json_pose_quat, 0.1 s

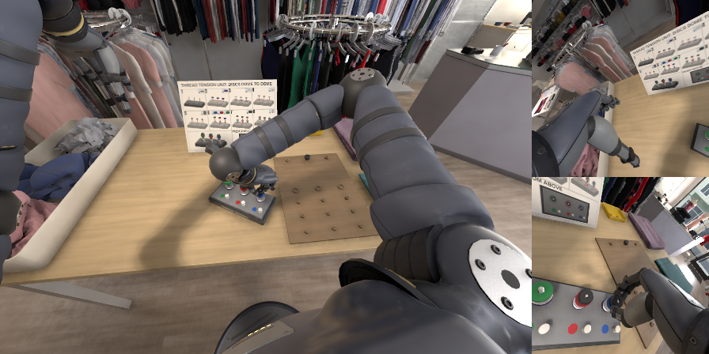R 444 -189 89, 0 0 -100, 27 -96 0, 17, tips 17 31 124, 24 63 125, 6 63 124, -10 43 56, -22 42 51. L 609 48 377, 0 0 -100, -100 0 0, 96, tips 15 12 123, 21 -106 124, 4 -106 125, -13 -107 122, -28 -104 102. Base. Camera 120 -37 545, 59 -32 -74, -47 -88 0
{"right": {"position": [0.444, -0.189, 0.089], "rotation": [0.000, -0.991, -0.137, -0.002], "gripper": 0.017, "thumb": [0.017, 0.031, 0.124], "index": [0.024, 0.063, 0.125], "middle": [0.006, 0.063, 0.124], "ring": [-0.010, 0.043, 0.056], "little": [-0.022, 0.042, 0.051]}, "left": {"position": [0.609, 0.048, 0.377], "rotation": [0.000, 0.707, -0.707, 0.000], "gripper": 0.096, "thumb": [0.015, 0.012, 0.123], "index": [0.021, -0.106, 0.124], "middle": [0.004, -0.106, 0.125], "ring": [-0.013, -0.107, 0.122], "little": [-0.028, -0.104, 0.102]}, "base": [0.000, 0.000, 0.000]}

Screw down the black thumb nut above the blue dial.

{"right": {"position": [0.444, -0.190, 0.089], "rotation": [-0.001, -0.991, -0.137, 0.000], "gripper": 0.003, "thumb": [0.018, 0.045, 0.120], "index": [0.023, 0.058, 0.123], "middle": [0.006, 0.058, 0.123], "little": [-0.022, 0.042, 0.050]}, "left": {"position": [0.609, 0.047, 0.378]}}
